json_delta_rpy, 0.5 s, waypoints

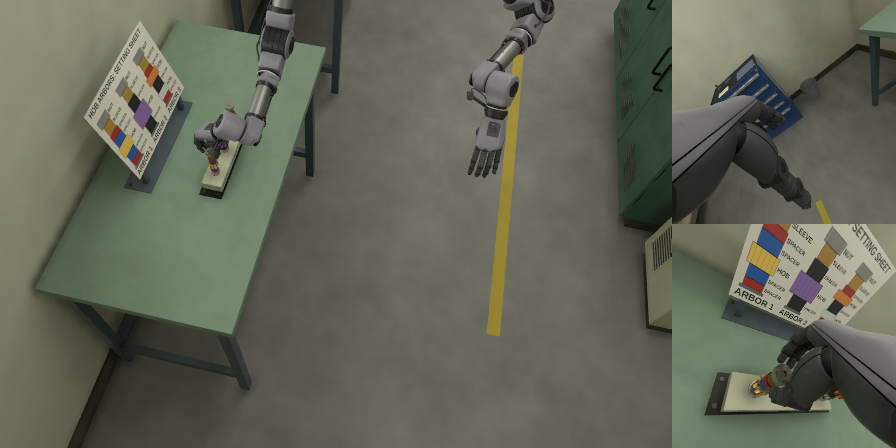R 500 -393 161, 0 0 -100, -38 -93 0, 36, tips 15 21 124, 23 72 125, 5 72 124, -12 41 61, -27 39 56. L 408 432 305, 0 0 -100, -100 0 0, 96, tips 15 12 123, 26 -105 124, 5 -106 125, -16 -106 122, -40 -102 103. Base. Camera 1511 223 1677, -49 -9 -87, -23 97 3

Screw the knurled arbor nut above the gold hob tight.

{"right": {"position": {"x": 0.0, "y": 0.9, "z": -0.8}, "rotation": {"roll": 0.0, "pitch": -0.1, "yaw": 63.4}, "grip": 0.39, "thumb": {"thumb_x": -0.1, "thumb_y": -1.0, "thumb_z": 1.0}, "index": {"index_x": -0.2, "index_y": 0.3, "index_z": 0.0}, "middle": {"middle_x": 0.0, "middle_y": 0.5, "middle_z": 0.5}, "ring": {"ring_x": 0.1, "ring_y": -1.4, "ring_z": 5.2}, "little": {"little_x": -0.1, "little_y": -0.6, "little_z": 2.6}}, "left": {"position": {"x": -0.4, "y": -0.2, "z": -0.2}}, "base": {"forward": -0.1, "left": 0.0, "turn_left": 0.0}}
